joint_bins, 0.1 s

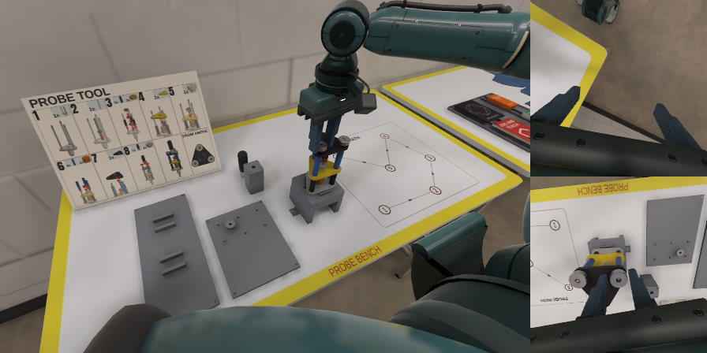R joints 113 67 -108 111 99 -89 36, 414 -315 1042, 0 0 -100, -13 99 0, 30. L joints 93 96 -99 136 -94 86 -123, 278 360 967, 0 -1 -100, -29 96 0, 110. Torso joints 426. Base. Head -26 46. Camera 102 -35 1355, 63 -30 -72, -43 -90 0

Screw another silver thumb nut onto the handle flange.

125 129 132 128 127 127 90 70 128 128 128 128 128 128 128 255 128 128 128 128 128 128
